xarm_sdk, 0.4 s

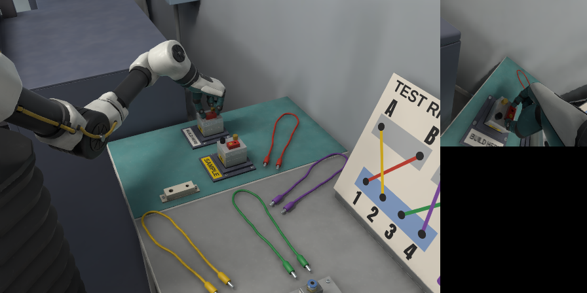R 614 -254 78, 1 0 -100, 69 -72 1, 14, tips 15 27 125, 15 67 126, 7 45 63, -10 43 56, -22 41 51. Base. Camera -284 -684 717, 72 33 -61, 39 -92 -3
arm.set_servo_cartesian([614.3, -253.6, 78.1, 179.6, -0.5, 43.9])
arm.set_gripper_position(126)
arm.move_thumb(14.6, 26.6, 124.7)
arm.move_index(15.1, 66.8, 125.7)
arm.move_middle(6.8, 44.8, 63.0)
arm.move_ring(-10.2, 43.2, 55.8)
arm.move_little(-21.7, 41.5, 51.1)
base.move(0.0, 0.0, 0.0)

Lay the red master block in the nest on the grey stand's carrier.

arm.set_servo_cartesian([613.6, -253.5, 76.3, 179.7, -0.3, 43.9])
arm.set_gripper_position(213)
arm.move_thumb(14.5, 18.7, 124.8)
arm.move_index(15.1, 74.9, 125.9)
arm.move_middle(6.8, 43.8, 65.0)
arm.move_ring(-10.2, 42.2, 57.8)
arm.move_little(-21.1, 40.6, 51.6)
base.move(-0.1, -0.2, 0.0)
